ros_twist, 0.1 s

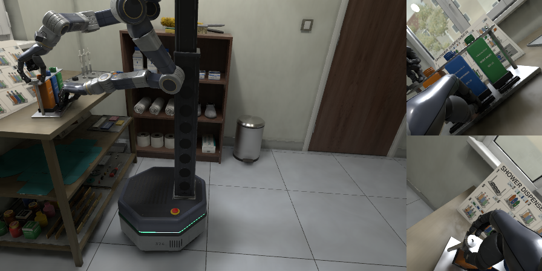R 479 172 925, 0 0 -100, 99 12 0, 36, tips 15 21 124, 24 72 125, 6 72 125, -10 40 63, -21 39 58. L 438 52 790, 58 -2 -82, -82 2 -58, 0, tips 12 -48 122, 21 -49 125, 4 -52 127, -12 -47 121, -28 -49 110. Base. Camera -144 1173 1199, -5 -89 -45, -100 3 5

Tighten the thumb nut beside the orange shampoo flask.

right_twist: {linear: {x: 0.000, y: 0.010, z: 0.002}, angular: {x: -0.01, y: 0.01, z: -0.08}}
right_gripper: {position: 0.014}
right_thumb: {thumb_x: 0.000, thumb_y: 0.000, thumb_z: 0.000}
right_index: {index_x: 0.000, index_y: 0.000, index_z: 0.000}
right_middle: {middle_x: 0.000, middle_y: 0.000, middle_z: 0.000}
right_ring: {ring_x: 0.000, ring_y: 0.000, ring_z: 0.000}
right_little: {little_x: 0.000, little_y: 0.000, little_z: 0.000}
left_twist: {linear: {x: 0.000, y: 0.000, z: 0.000}, angular: {x: 0.00, y: 0.00, z: 0.00}}
left_gripper: {position: 0.000}
left_thumb: {thumb_x: 0.000, thumb_y: 0.000, thumb_z: 0.000}
left_index: {index_x: 0.000, index_y: 0.000, index_z: 0.000}
left_middle: {middle_x: 0.000, middle_y: 0.000, middle_z: 0.000}
left_ring: {ring_x: 0.000, ring_y: 0.000, ring_z: 0.000}
left_little: {little_x: 0.000, little_y: 0.000, little_z: 0.000}
cmd_vel: {linear: {x: 0.000, y: 0.000}, angular: {z: 0.00}}
